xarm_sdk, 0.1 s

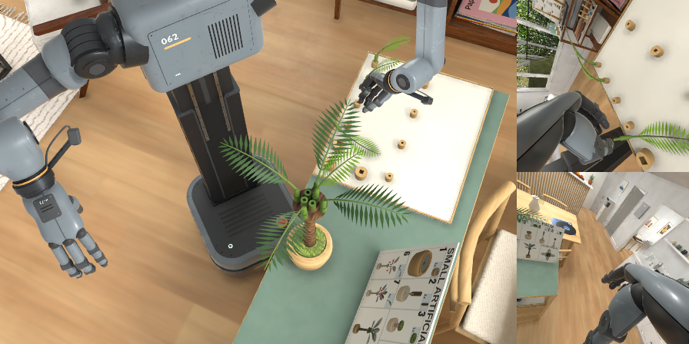R 424 -360 556, 0 0 -100, 100 0 0, 96, tips 17 -13 122, 29 106 123, 6 107 125, -18 107 121. L 200 399 147, -2 -61 -79, 85 -43 31, 16, tips 17 -30 123, 25 -63 124, 6 -63 124, -13 -40 66. Base. Camera 867 -141 1417, -43 12 -89, 42 90 -8
right.set_servo_cartesian([424.0, -360.3, 556.1, -180.0, 0.0, 90.0])
right.set_gripper_position(850)
right.move_thumb(16.9, -12.6, 122.0)
right.move_index(29.1, 106.0, 123.5)
right.move_middle(5.6, 106.9, 124.6)
right.move_ring(-18.0, 106.8, 121.1)
left.set_servo_cartesian([200.4, 398.9, 146.9, 158.5, 31.4, 51.5])
left.set_gripper_position(142)
left.move_thumb(17.3, -30.3, 122.7)
left.move_index(25.0, -62.9, 123.8)
left.move_middle(5.6, -62.9, 123.9)
left.move_ring(-13.1, -40.1, 66.0)
base.move(0.0, 0.0, 0.0)

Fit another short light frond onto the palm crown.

right.set_servo_cartesian([424.0, -360.4, 556.1, -180.0, 0.0, 90.0])
right.move_thumb(16.8, -12.6, 122.0)
left.set_servo_cartesian([199.5, 391.4, 140.5, 165.6, 29.7, 70.3])
left.set_gripper_position(186)
left.move_thumb(16.5, -27.1, 123.1)
left.move_index(24.8, -65.6, 124.7)
left.move_middle(5.6, -65.2, 124.6)
left.move_ring(-13.1, -40.3, 66.7)
